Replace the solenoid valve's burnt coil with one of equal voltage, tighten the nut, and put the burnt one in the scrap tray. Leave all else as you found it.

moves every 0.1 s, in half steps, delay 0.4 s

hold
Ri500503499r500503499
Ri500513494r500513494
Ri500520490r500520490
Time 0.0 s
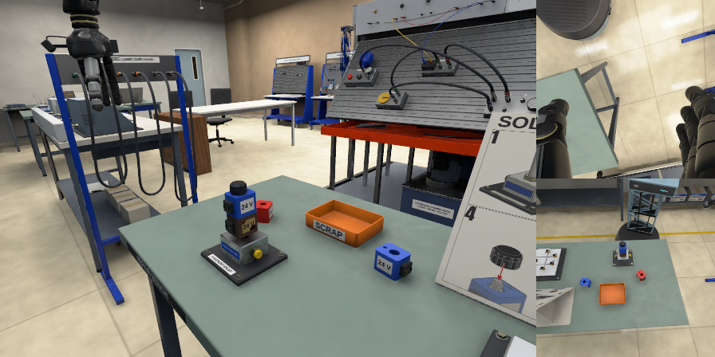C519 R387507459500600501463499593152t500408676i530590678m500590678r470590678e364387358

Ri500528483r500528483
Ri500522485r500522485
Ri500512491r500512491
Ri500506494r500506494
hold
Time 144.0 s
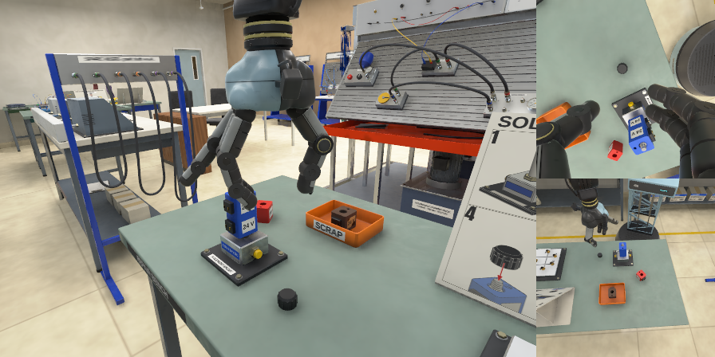C519 R502533351499600500402499478061t500453676i530538678m500538678r470621660e432445261

R500584500500492500500t500501501i500505501m500505501r500505496e518542496
R499578498500494500500r500505496e514538495
R501568496r500505496e513534497
R500556500501496498500e511528499
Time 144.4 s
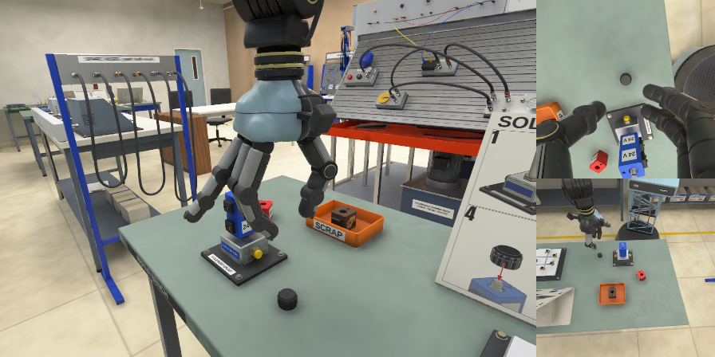C519 R504543347499600500408499461049t500460675i530532677m500532677r470619662e434453257

R499546502e510524501
R498534501500498500500e508516502
R500524500500498500500e504514499
R500514500
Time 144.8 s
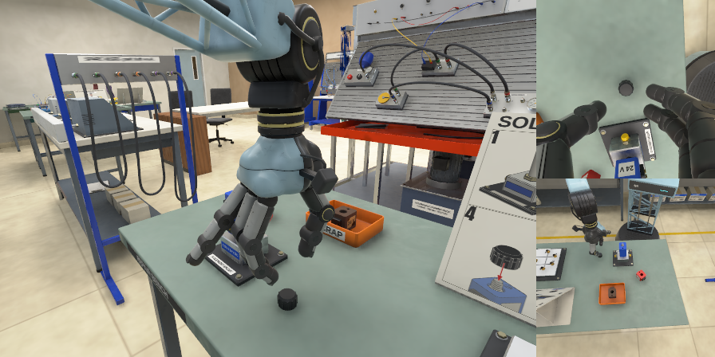C519 R505559347499600500410499457051t500461676i530536678m500536678r470624658e437461257

hold
hold
hold
hold
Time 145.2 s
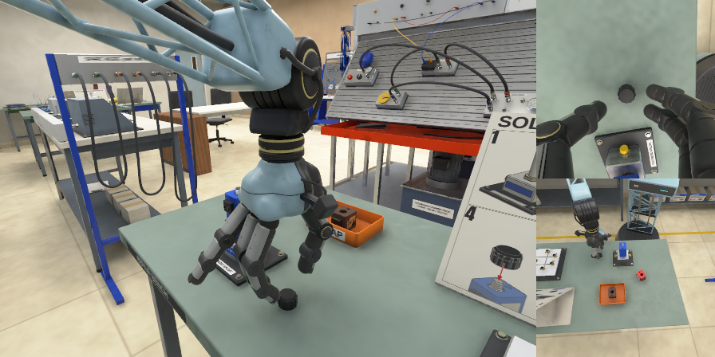C519 R504566347499600500411499455051t500461676i530536678m500536678r470625657e439465257

R500506500t500503500i500497500m500497500
R498510499m500498500r500499501
R498518499t500511497i500491498m500492498r500495504
R498522501t500502500i500498500m500498500r500499500
R499526502t500506499i500496499m500495499r500498501
R502526501t500497501i500503501m500502501r500503497
